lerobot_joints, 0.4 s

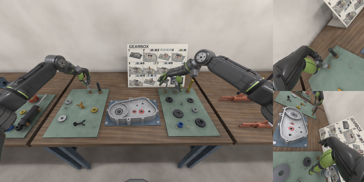R joints 82 44 -77 75 102 -64 -34, 585 -195 123, 0 0 -100, 49 87 0, 96, tips 15 -12 123, 21 106 124, 4 106 125, -13 107 122, -28 104 102. L joints 74 44 -65 62 77 -60 -6, 658 322 91, 0 0 -100, -94 33 0, 4, tips 16 -36 124, 24 -53 125, 6 -58 126, -10 -40 59, -21 -40 53. Torso joints 330. Base. Head 0 43. Camera 107 0 536, 73 0 -68, 0 -100 0
{"right_j1.pos": 82.4, "right_j2.pos": 43.6, "right_j3.pos": -77.1, "right_j4.pos": 74.9, "right_j5.pos": 102.1, "right_j6.pos": -64.2, "right_j7.pos": -33.6, "right_grip.pos": 100, "right_thumb_x.pos": 15.0, "right_thumb_y.pos": -12.0, "right_thumb_z.pos": 123.1, "right_index_x.pos": 21.1, "right_index_y.pos": 105.7, "right_index_z.pos": 124.2, "right_middle_x.pos": 4.0, "right_middle_y.pos": 106.2, "right_middle_z.pos": 125.3, "right_ring_x.pos": -12.5, "right_ring_y.pos": 106.7, "right_ring_z.pos": 121.6, "right_little_x.pos": -28.1, "right_little_y.pos": 104.4, "right_little_z.pos": 102.2, "left_j1.pos": 73.9, "left_j2.pos": 43.7, "left_j3.pos": -64.8, "left_j4.pos": 61.8, "left_j5.pos": 76.6, "left_j6.pos": -59.6, "left_j7.pos": -5.7, "left_grip.pos": 4, "left_thumb_x.pos": 15.5, "left_thumb_y.pos": -36.5, "left_thumb_z.pos": 123.9, "left_index_x.pos": 23.7, "left_index_y.pos": -53.5, "left_index_z.pos": 124.9, "left_middle_x.pos": 6.0, "left_middle_y.pos": -57.7, "left_middle_z.pos": 125.8, "left_ring_x.pos": -9.7, "left_ring_y.pos": -40.1, "left_ring_z.pos": 58.7, "left_little_x.pos": -21.2, "left_little_y.pos": -39.8, "left_little_z.pos": 53.2, "t1.pos": 329.8, "forward.pos": 0.0, "left.pos": 0.0, "turn_left.pos": 0.0, "pan.pos": 0.0, "tilt.pos": 43.0}

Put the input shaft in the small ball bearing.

{"right_j1.pos": 82.4, "right_j2.pos": 43.6, "right_j3.pos": -77.1, "right_j4.pos": 74.9, "right_j5.pos": 102.1, "right_j6.pos": -64.2, "right_j7.pos": -33.5, "right_grip.pos": 100, "right_thumb_x.pos": 14.9, "right_thumb_y.pos": -11.9, "right_thumb_z.pos": 123.1, "right_index_x.pos": 21.1, "right_index_y.pos": 105.6, "right_index_z.pos": 124.2, "right_middle_x.pos": 3.9, "right_middle_y.pos": 106.2, "right_middle_z.pos": 125.3, "right_ring_x.pos": -12.6, "right_ring_y.pos": 106.7, "right_ring_z.pos": 121.6, "right_little_x.pos": -28.1, "right_little_y.pos": 104.4, "right_little_z.pos": 102.2, "left_j1.pos": 74.6, "left_j2.pos": 43.8, "left_j3.pos": -64.6, "left_j4.pos": 61.9, "left_j5.pos": 76.7, "left_j6.pos": -60.4, "left_j7.pos": -5.7, "left_grip.pos": 0, "left_thumb_x.pos": 16.0, "left_thumb_y.pos": -47.5, "left_thumb_z.pos": 120.3, "left_index_x.pos": 22.8, "left_index_y.pos": -50.3, "left_index_z.pos": 123.8, "left_middle_x.pos": 5.4, "left_middle_y.pos": -50.9, "left_middle_z.pos": 123.0, "left_ring_x.pos": -9.7, "left_ring_y.pos": -40.9, "left_ring_z.pos": 57.2, "left_little_x.pos": -21.0, "left_little_y.pos": -40.4, "left_little_z.pos": 52.3, "t1.pos": 329.8, "forward.pos": -0.2, "left.pos": -0.2, "turn_left.pos": 0.0, "pan.pos": 0.1, "tilt.pos": 43.0}
